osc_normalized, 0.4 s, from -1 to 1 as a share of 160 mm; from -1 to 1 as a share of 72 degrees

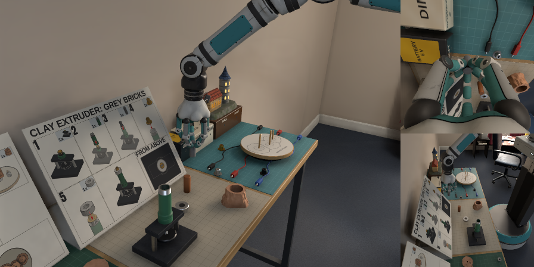R 738 43 93, 0 -1 -100, -52 86 -1, 16, tips 0 -15 146, 15 -5 147, 10 13 147, -9 13 146, -15 -5 146. Camera 356 998 584, 32 -85 -41, -93 -36 2

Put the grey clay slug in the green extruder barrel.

[-0.048, 0.187, 0.365, 0.000, 0.000, 0.000, 0.99, 0.000, 0.000, 0.000, 0.000, 0.000, 0.000, 0.000, 0.000, 0.000, 0.000, 0.000, 0.000, 0.000, 0.000, 0.000]
